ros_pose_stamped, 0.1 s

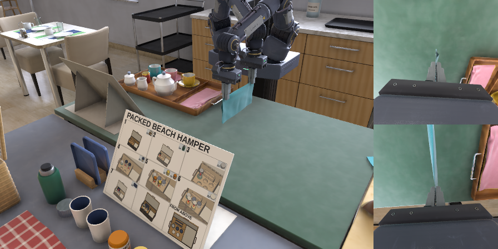R 403 215 165, 0 1 -100, -1 -100 -1, 2. L 611 211 164, 0 0 -100, -2 -100 0, 2. Base. Camera 1581 829 711, -65 -56 -51, -64 77 -3
right_pose: {position: {x: 0.4026, y: 0.2149, z: 0.1647}, orientation: {x: -1.000, y: 0.004, z: 0.001, w: 0.004}}
right_gripper: {position: 0.0019}
left_pose: {position: {x: 0.6111, y: 0.2107, z: 0.1643}, orientation: {x: -1.000, y: 0.011, z: -0.002, w: 0.001}}
left_gripper: {position: 0.0020}
base: {forward: 0.0000, left: 0.0000, turn_left: 0.000}

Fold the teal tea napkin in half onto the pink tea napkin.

right_pose: {position: {x: 0.4029, y: 0.2162, z: 0.1641}, orientation: {x: -1.000, y: 0.004, z: 0.002, w: 0.002}}
right_gripper: {position: 0.0000}
left_pose: {position: {x: 0.6116, y: 0.2122, z: 0.1637}, orientation: {x: -1.000, y: 0.011, z: -0.002, w: -0.001}}
left_gripper: {position: 0.0000}
base: {forward: -0.0059, left: -0.0136, turn_left: 0.000}
